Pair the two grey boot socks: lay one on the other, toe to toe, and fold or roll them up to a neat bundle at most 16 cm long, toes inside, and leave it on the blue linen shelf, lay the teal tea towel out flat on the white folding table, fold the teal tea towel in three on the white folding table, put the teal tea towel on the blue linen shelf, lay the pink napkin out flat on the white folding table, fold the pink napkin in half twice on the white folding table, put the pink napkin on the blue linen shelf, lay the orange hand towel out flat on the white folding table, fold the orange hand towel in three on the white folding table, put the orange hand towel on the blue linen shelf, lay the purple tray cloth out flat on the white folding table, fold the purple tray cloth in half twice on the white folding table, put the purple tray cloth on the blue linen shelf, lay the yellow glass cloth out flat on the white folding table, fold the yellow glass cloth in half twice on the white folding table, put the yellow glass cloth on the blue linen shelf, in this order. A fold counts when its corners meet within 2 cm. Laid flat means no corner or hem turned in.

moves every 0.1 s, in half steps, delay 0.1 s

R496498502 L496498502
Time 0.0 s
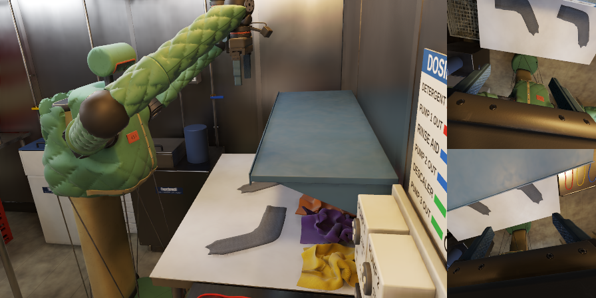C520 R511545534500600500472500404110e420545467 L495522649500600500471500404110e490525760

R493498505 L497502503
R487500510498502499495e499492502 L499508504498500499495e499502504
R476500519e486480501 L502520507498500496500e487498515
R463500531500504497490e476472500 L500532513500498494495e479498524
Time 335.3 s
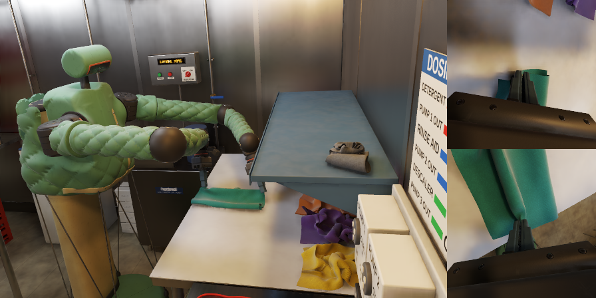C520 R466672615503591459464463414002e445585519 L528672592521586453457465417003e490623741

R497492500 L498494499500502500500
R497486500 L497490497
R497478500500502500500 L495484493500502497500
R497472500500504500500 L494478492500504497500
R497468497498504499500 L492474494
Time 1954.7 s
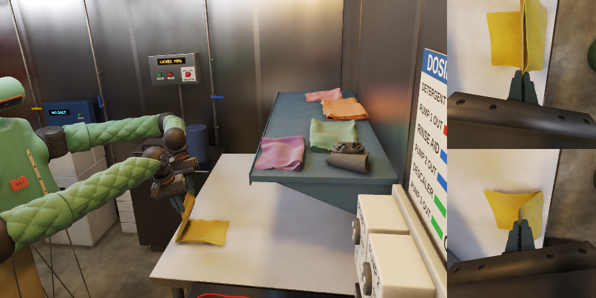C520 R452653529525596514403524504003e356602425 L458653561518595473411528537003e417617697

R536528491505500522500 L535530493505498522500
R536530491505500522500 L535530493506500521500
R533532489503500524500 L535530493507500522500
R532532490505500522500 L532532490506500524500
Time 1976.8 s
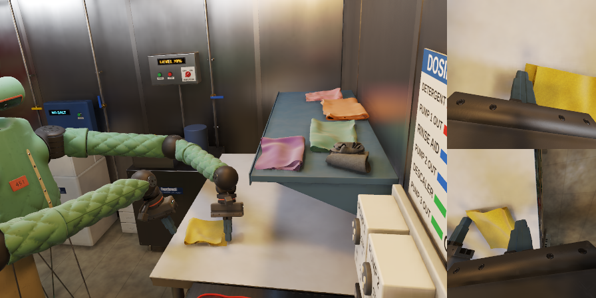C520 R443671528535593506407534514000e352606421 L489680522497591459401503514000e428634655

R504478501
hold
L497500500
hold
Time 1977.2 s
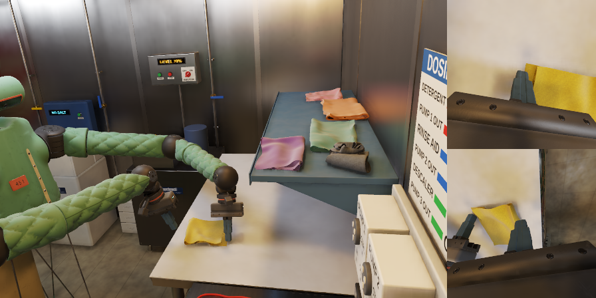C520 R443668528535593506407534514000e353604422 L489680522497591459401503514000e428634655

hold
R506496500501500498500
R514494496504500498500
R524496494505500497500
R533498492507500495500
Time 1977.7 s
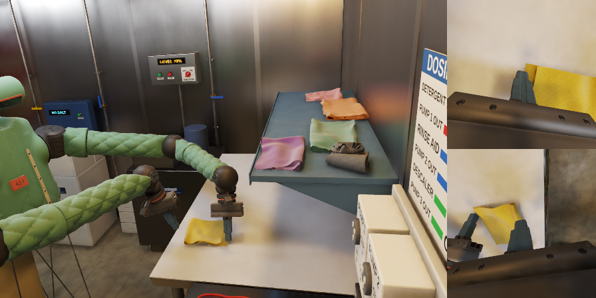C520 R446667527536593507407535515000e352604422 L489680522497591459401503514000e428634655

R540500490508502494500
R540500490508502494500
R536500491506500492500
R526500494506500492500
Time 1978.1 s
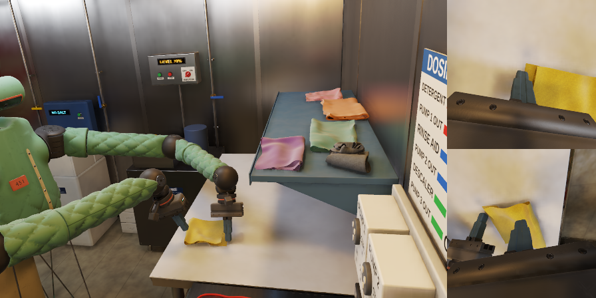C520 R455668525540591512409537518000e352607421 L489680522497591459401503514000e428634655

R515504497505502494500
R504510501502502494500
R500520503502500494500e503518503
R499526502502500494500
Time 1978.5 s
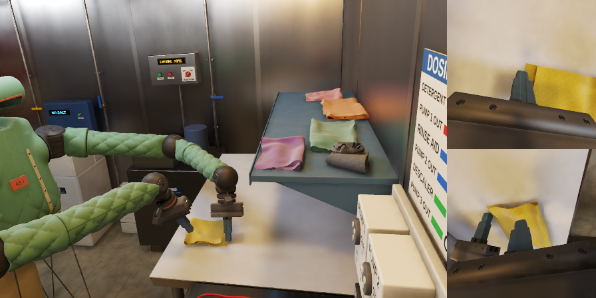C520 R458670525544589515411541520000e352610421 L489680522497591459401503514000e428634655

R502528501501502493500
R502528501
R502524501501502496500
R503514503502500494500
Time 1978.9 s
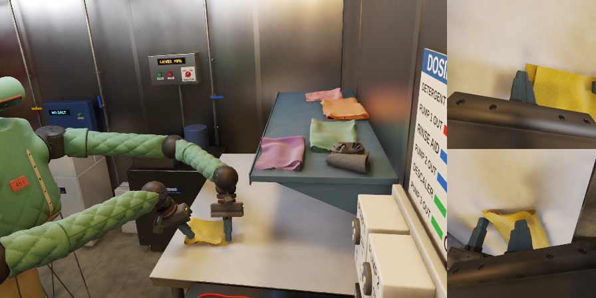C520 R458677525547587515413544521000e352614420 L489680522497591459401503514000e428635655

R506506502504500495500
R511498499504502495500
R514498499505502497500
R514498499505500497500 L497502500
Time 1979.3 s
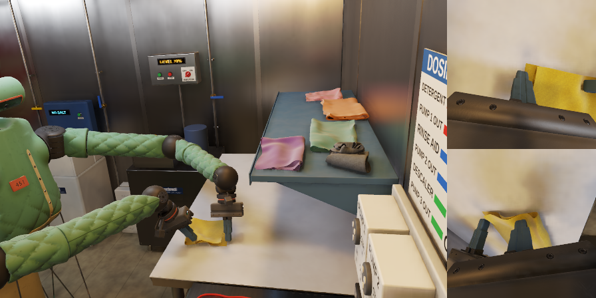C520 R461678525550585517414546523000e351616420 L489680522497591459401503514000e428635655

R517498499507500495500
R517498499507500495500
R518498497507502495500
R521496497508502497500
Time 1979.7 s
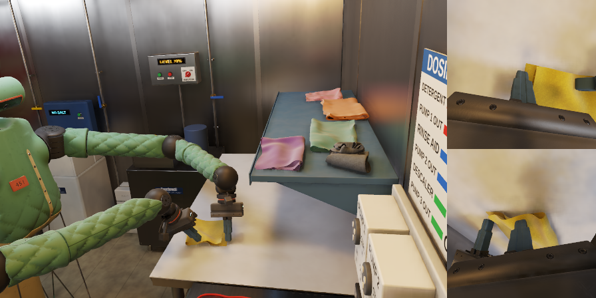C520 R465679524553582521416547525000e351619420 L489680522497591459401503514000e428635655

R524498497508500497500 L497500500
R524498497508500497500
R522498495508502497500e509510508
R520496496507502495500
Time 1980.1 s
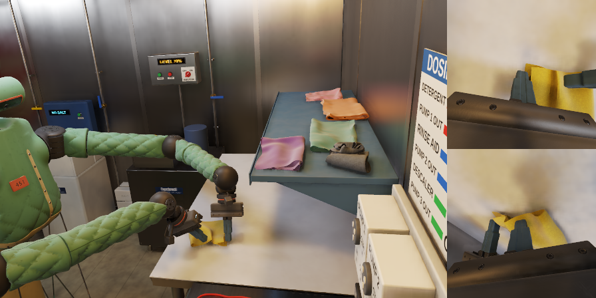C520 R470679523555580526417548529000e351621420 L489680522497591459401503514000e428635655

R515496497505500497500
R510494498
R501488498
R495474496497498503500
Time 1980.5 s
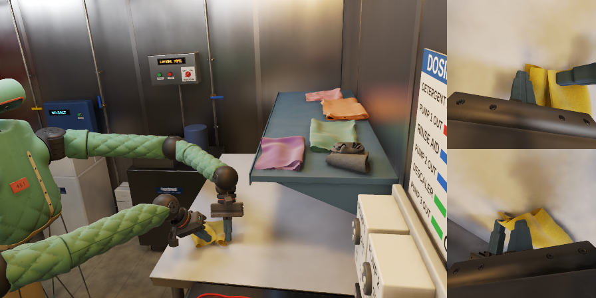C520 R473678522556578528418548531000e351622420 L489680522497591459401503514000e428635655

R489458491498498506500 L499502502
R486448488498498509500
R486454488496498507500
R492466491498498506500
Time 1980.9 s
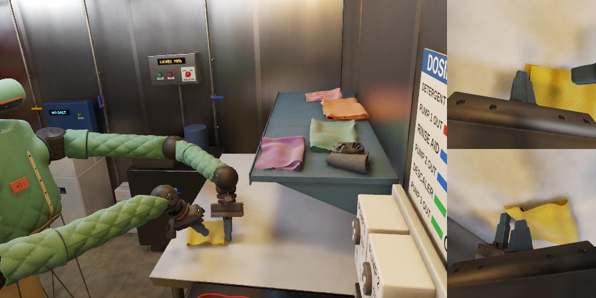C520 R471670520552581528415545529000e350617419 L489680522497591459401503514000e428635655

R495482496
hold
hold
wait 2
R490492494497500497514 L499488504503500500500
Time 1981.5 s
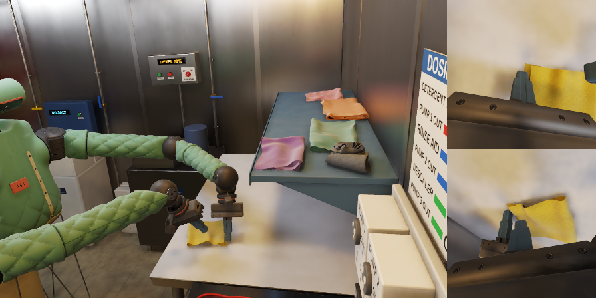C520 R471667519550582527414543528000e350615419 L489680522497591459401503514000e428636655

R479486485491498495512 L502476507504502498500
R470480477488498492500 L503462508507504498500
R465480476488500492506 L502458510507508498514
R460482479487500491500 L495462515510514498508
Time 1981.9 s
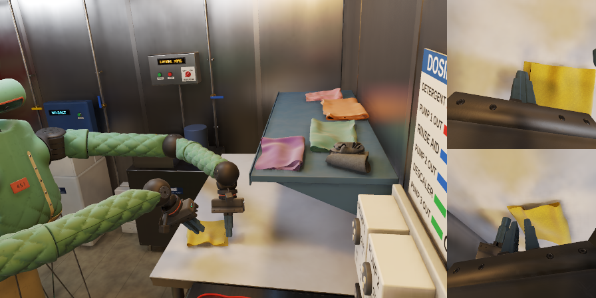C520 R466664515553581523416548524012e346613416 L490675523497593462401503517000e428633654

R456486484485498493518 L489470522514518499517
R452490485485498493500 L485472527517524499500
R450490484485498493508 L481472528517530499521
R451492487485498493500e482490487 L478476529518532497500e504474480
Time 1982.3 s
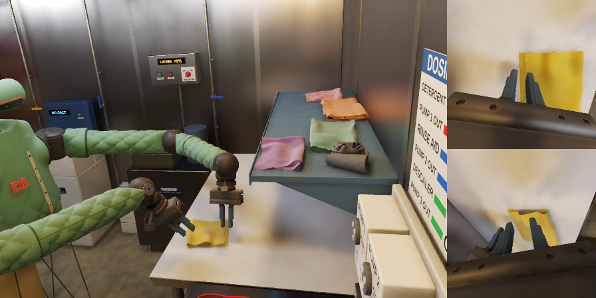C520 R457662511558580515419556518038e340610411 L488669528493596473405502532026e429627653

R457492489487498494504 L478480529517532496506
R461494496490498494500 L479486524512530495500
R469498500491498495503 L482494518508530497506
R475500502493498496500 L486496514507530495500
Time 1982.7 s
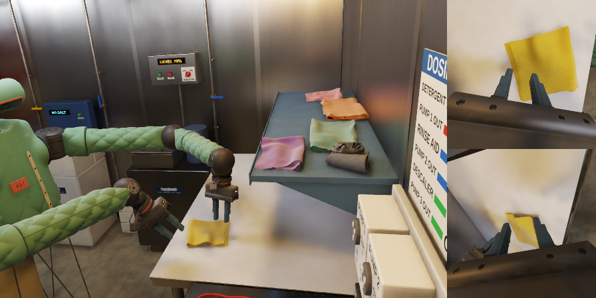C520 R448661509562578508422561511045e334608407 L483666533491599485416500554039e429622654

R476500503494498495503 L485498511507532495505
R475500505494498495500 L482498511505534497500
R476498503495498496503 L482498511504534495505e502496488
R475498502495498496500 L484498513504536495500
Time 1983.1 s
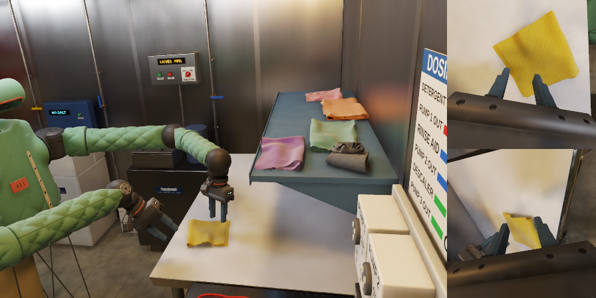C520 R443661509565576506424564507051e332608406 L480666535491599492431500573049e429621654

R476498500495498496500 L485498511504536495505
R477498502495498496500 L485500511504538495500
R476498503495498496504 L486500514502538494505
R479498503495498496500 L487498515501536496500
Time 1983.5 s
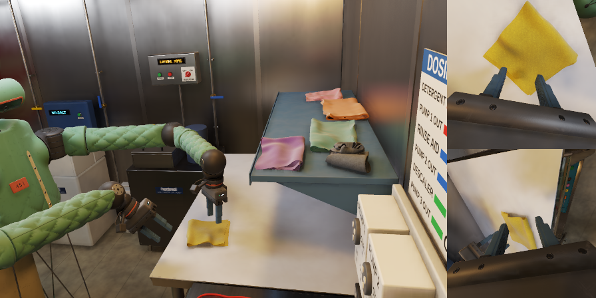C520 R438661508567574505426567504055e329609404 L477667537493600497454500589059e429619655

R479498503494498498500e500500500 L486498514501536496503
R482500503494500498500 L487498510501534496500
R483500504497500497503 L488498508501534496504
R485500503497498497500 L489500507500530497500e502500491
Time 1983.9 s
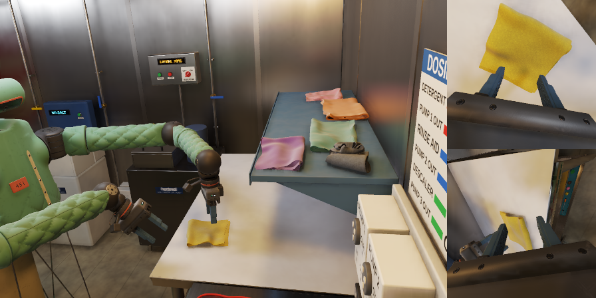C520 R434662509569573503427569501058e327608403 L475667540496600499480500598066e429619657

R487500502497498497500 L491500508500528497500
R488500505497498497500 L491498508500526497500
R488498505 L492496506500522497504
R490498505 L494498508500518497500
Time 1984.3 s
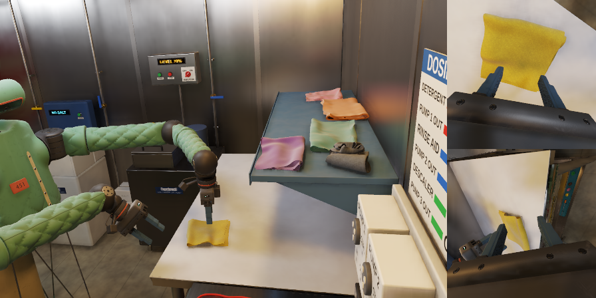C520 R431662509570571502429570499058e326609402 L473667541499600500500500600070e429618659

R493498502498500499505e505498504 L494498508501516498500
R495498503 L493500505500510500500e501506490
Re507504504 L495500503500506500500
R497496503500500500497
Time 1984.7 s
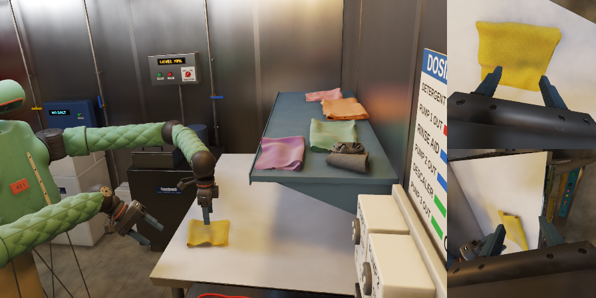C520 R430662509571571502429571498063e325608402 L472667541499600501510499599070e429618660

hold
hold
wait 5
R499498504 L499498504
hold
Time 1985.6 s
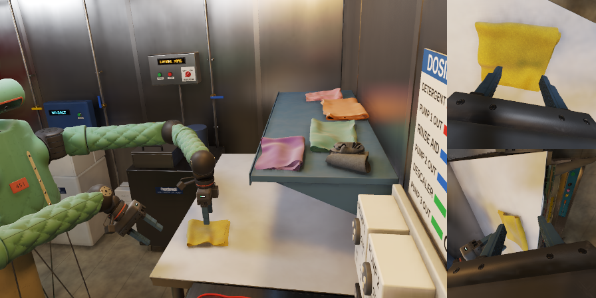C520 R430663509570571502429570498060e325609402 L472668542500600501511499599070e429618660

hold
hold
L496500499498500499505
L497504495498500499515
L498510493
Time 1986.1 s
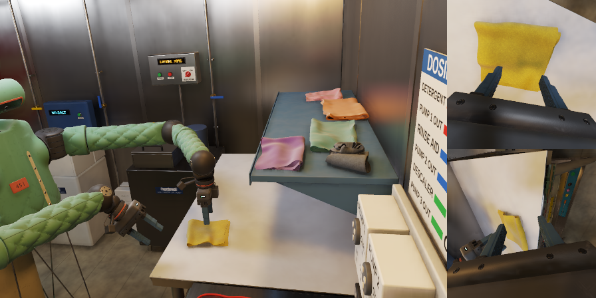C520 R430663509570571502429570498060e326609402 L472668542500600500511500599075e429618661

L497516492499502502505
L497518495
L497516497
L496514499
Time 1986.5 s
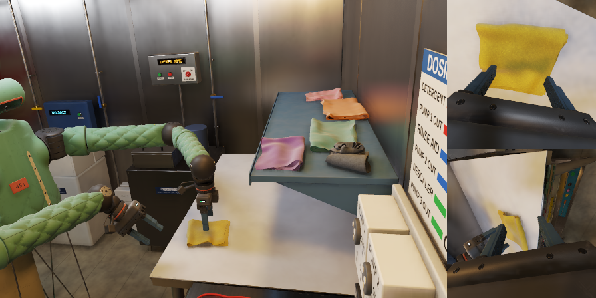C520 R430663509570571502429570498060e326609402 L472672540499600500512500599090e429620659

L497514500
L496516502
L496518502
L497516503
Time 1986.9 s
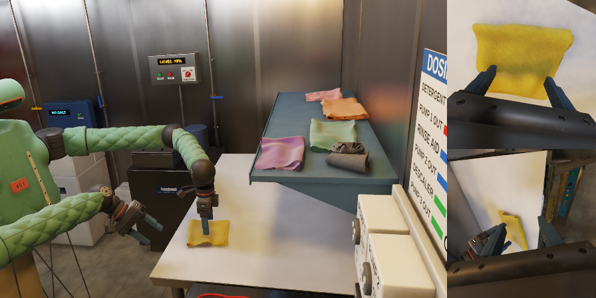C520 R430663509570571502429570498060e326609402 L471676539499600500512500599090e429622659

L499512502
L499506502
L499504502
L500500503
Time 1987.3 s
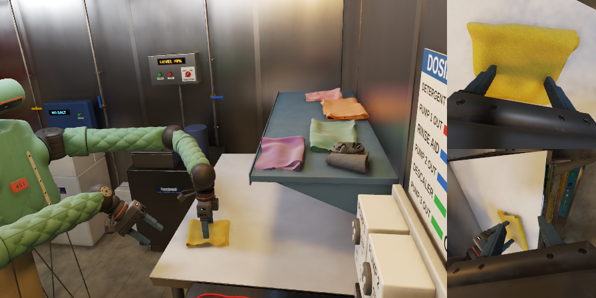C520 R430663509570571502429570498060e326609402 L471679539499600500512500599090e429624659

hold
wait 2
L499500502
L499502502
L497504503
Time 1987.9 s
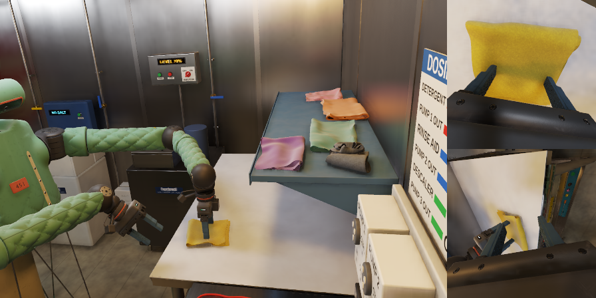C520 R430663509570571502429570498060e326609402 L471679539499600500512500599090e429624659

L497502503
L499504502
L499504502
L499504502
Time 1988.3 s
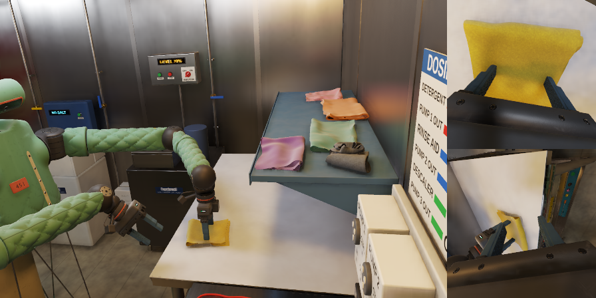C520 R430663509570571502429570498060e326609402 L471681539499600500512500599090e429625659

L499504502
hold
L497504503498498499500
L497504503498494499500
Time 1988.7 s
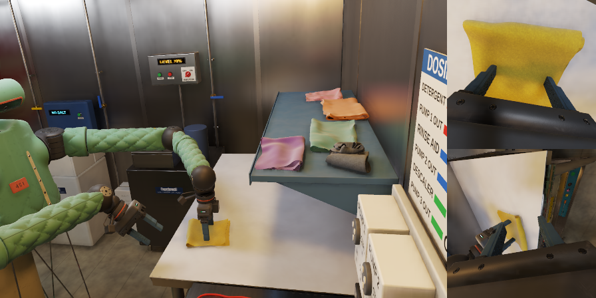C520 R430663509570571502429570498060e326609402 L471681539500600500512500599090e429625658

L497502503497490500500
L496502502499486502500
L496504502499482502500
L496504502497480500500
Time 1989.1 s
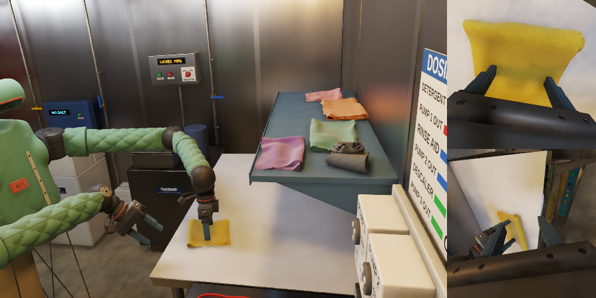C520 R430663509570571502429570498060e326609402 L471681539500600501505499600090e429625658

L496502502497478500500
L496502502497474500500
L496504502497472500500
L496504502497470500500
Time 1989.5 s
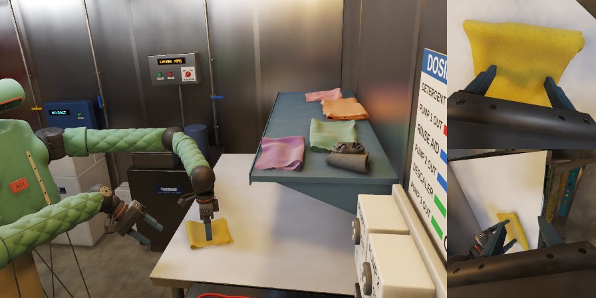C520 R430663509570571502429570498060e326609402 L471681539500600500489500599090e428626658

L496502502497468500500
L496502502497466500500
L495502503497466500500
L495502503497466500500
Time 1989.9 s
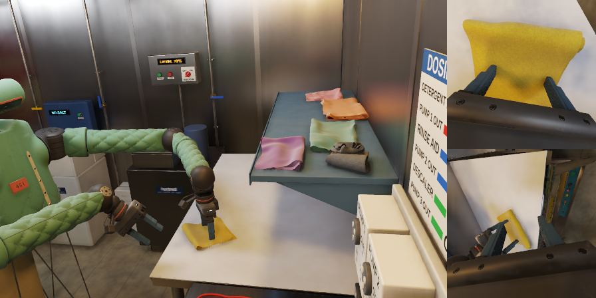C520 R430663509570571502429570498060e326609402 L471681539500600500466500594090e428627659

L496502502498466499500
L496502502498466499500
L496504502497466500500
L497504503497466500500
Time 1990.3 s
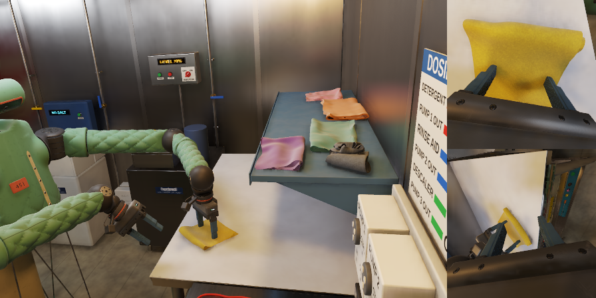C520 R430663509570571502429570498060e326609402 L470681539500600500444500583090e428628659

L497502503498466499500
L496502502498468499500
L496504502497470500500
L495502503497472500500
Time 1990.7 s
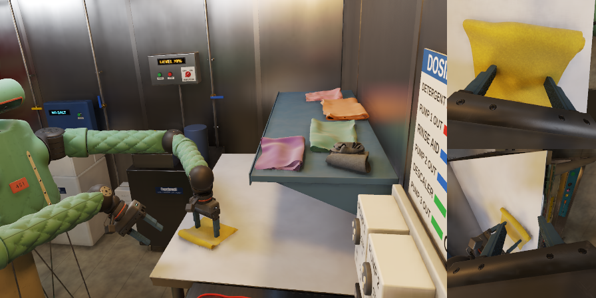C520 R430663509570571502429570498060e326609402 L470681539500600500426500567090e428629659

L495502503498472499500
L496504502498472499500
L496502502498472499500
L496502502497472497500
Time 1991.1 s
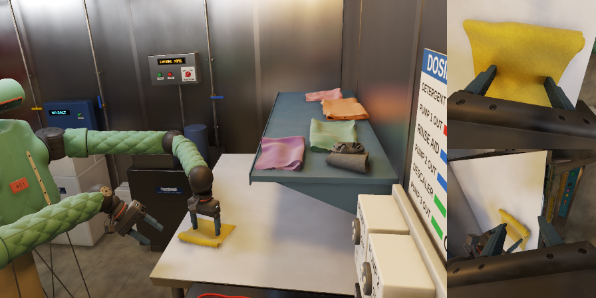C520 R430663509570571502429570498060e326609402 L469681539499600500414500551090e428630659

L496504502497472497500
L495502503498472499500
L495502503498472499500
L496504502498472499500
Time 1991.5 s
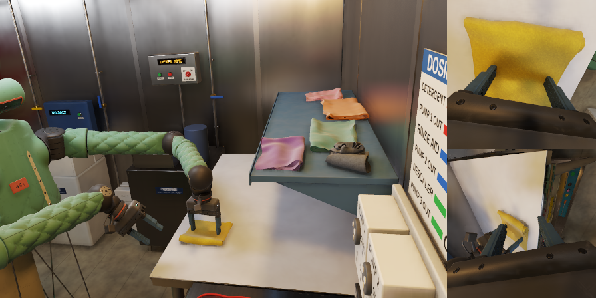C520 R430663509570571502429570498060e326609402 L468681540500600500405500532090e428632660

L496504502500472497500
L495502503500472497500
L495502503498472499500
L495504503498472499500
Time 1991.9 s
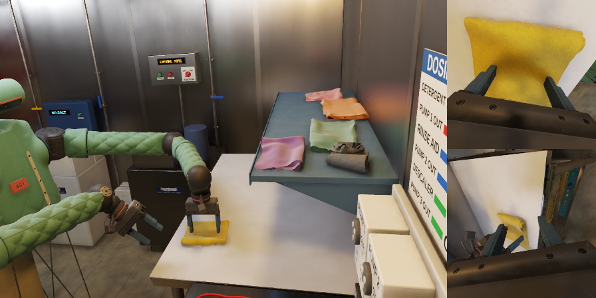C520 R430663509570571502429570498060e326609402 L468681540500600500401500512090e427633660

L495504503500472497500
L495502503500472497500
L495502503498472499500
L495502503498470499500
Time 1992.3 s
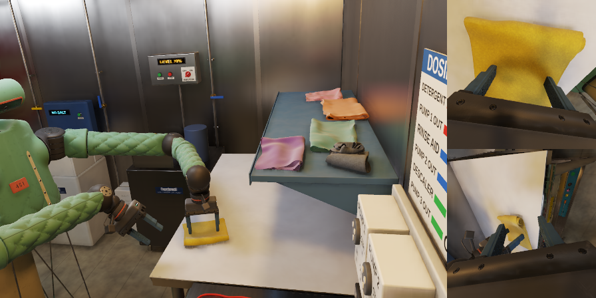C520 R430663509570571502429570498060e326609402 L467681540500600500400500492090e427634660

L495502503500470497500
L495504503500472497500
L493504505500472497500
L493502505501472498500
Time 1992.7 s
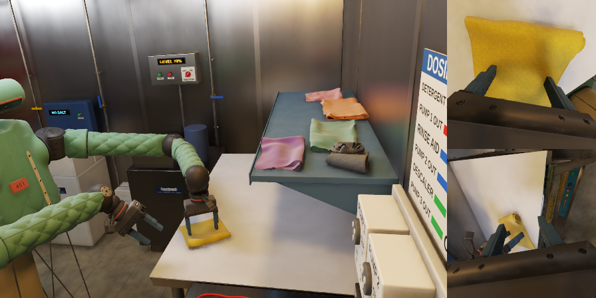C520 R430663509570571502429570498060e326609402 L466681540500600499404500471090e427635661

L493504502501472498500
L493504502500470497500
L492502503500470497500
L490502505500470497500
